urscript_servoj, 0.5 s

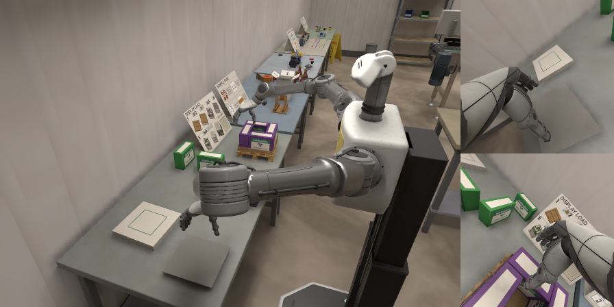R joints 41 83 -59 62 -56 41 134, 643 -604 206, 1 -2 -100, 96 29 0, 90, tips 10 -2 134, 25 106 136, 7 104 136, -11 106 132. L joints 91 70 -107 122 -136 53 -86, 544 242 186, 0 0 -100, -100 -1 0, 104, tips 9 9 133, 25 -110 135, 7 -111 136, -11 -111 131. Torso joints 832. Base. Camera 172 975 986, 29 -81 -51, -94 -34 0
servoj([0.7195, 1.4448, -1.0244, 1.0795, -0.9761, 0.7214, 2.3422]) # right
rq_move(34) # right
set_thumb([0.010, -0.002, 0.134]) # right
set_index([0.025, 0.106, 0.136]) # right
set_middle([0.007, 0.104, 0.136]) # right
set_ring([-0.011, 0.106, 0.132]) # right
servoj([1.5826, 1.2152, -1.8708, 2.1300, -2.3775, 0.9315, -1.5010]) # left
rq_move(0) # left
set_thumb([0.009, 0.009, 0.133]) # left
set_index([0.025, -0.110, 0.135]) # left
set_middle([0.007, -0.111, 0.136]) # left
set_ring([-0.011, -0.111, 0.131]) # left
set_torso([0.832])
set_base([0.000, 0.000, 0.0000])

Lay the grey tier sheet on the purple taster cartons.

servoj([0.7575, 1.3255, -0.9650, 1.0116, -0.8890, 1.0619, 1.8277]) # right
rq_move(0) # right
set_thumb([0.008, -0.010, 0.133]) # right
set_index([0.025, 0.112, 0.135]) # right
set_middle([0.007, 0.113, 0.136]) # right
set_ring([-0.011, 0.113, 0.132]) # right
servoj([1.5610, 1.2293, -1.8733, 2.1182, -2.4007, 0.9020, -1.5013]) # left
rq_move(1) # left
set_thumb([0.009, 0.010, 0.133]) # left
set_index([0.025, -0.112, 0.135]) # left
set_middle([0.007, -0.112, 0.136]) # left
set_ring([-0.011, -0.113, 0.131]) # left
set_base([0.000, 0.000, -0.0007])
